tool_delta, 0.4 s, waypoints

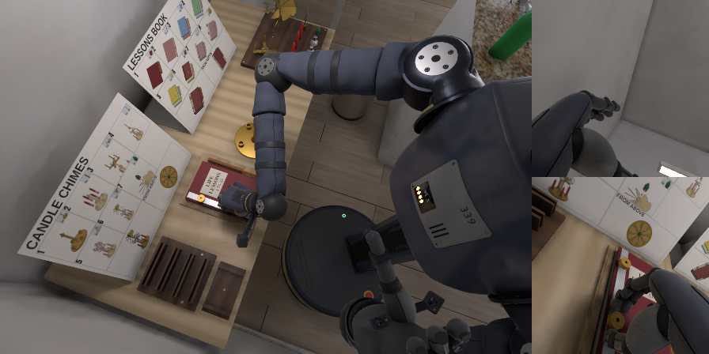R -48 846 226, 0 100 0, -86 0 51, 28, tips 14 25 124, 23 67 126, 6 68 125, -10 42 58, -22 41 53. L 144 278 11, -30 -70 65, -11 70 70, 96, tips 15 12 123, 21 -106 124, 4 -106 125, -13 -107 122, -28 -104 102. Camera 898, 5 93 37, 100 -6 0

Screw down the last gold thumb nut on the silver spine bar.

R500499500500501397503t501498500i500503500m500501500r500499506l500499506 L500500500
